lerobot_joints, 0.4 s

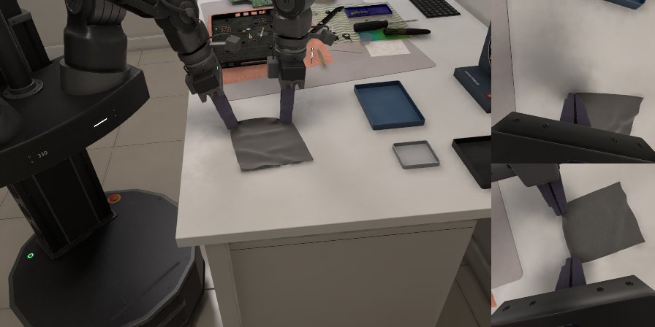R joints -45 55 13 96 -45 38 42, 388 256 767, 22 19 -96, 72 -70 3, 2. L joints 5 26 -16 104 -12 49 34, 472 345 766, -4 -7 -100, 71 -70 2, 2. Torso joints 451. Camera 965 -272 1303, -55 53 -65, 74 67 -8
{"right_j1.pos": -45.0, "right_j2.pos": 54.9, "right_j3.pos": 12.8, "right_j4.pos": 95.6, "right_j5.pos": -44.8, "right_j6.pos": 38.2, "right_j7.pos": 42.0, "right_grip.pos": 2, "left_j1.pos": 5.4, "left_j2.pos": 25.6, "left_j3.pos": -16.3, "left_j4.pos": 103.8, "left_j5.pos": -11.7, "left_j6.pos": 49.0, "left_j7.pos": 33.6, "left_grip.pos": 2, "t1.pos": 450.8}

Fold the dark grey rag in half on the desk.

{"right_j1.pos": -43.8, "right_j2.pos": 53.8, "right_j3.pos": 13.7, "right_j4.pos": 96.2, "right_j5.pos": -44.2, "right_j6.pos": 38.3, "right_j7.pos": 40.4, "right_grip.pos": 5, "left_j1.pos": 4.8, "left_j2.pos": 25.1, "left_j3.pos": -16.3, "left_j4.pos": 103.6, "left_j5.pos": -11.9, "left_j6.pos": 49.8, "left_j7.pos": 34.1, "left_grip.pos": 0, "t1.pos": 450.9}
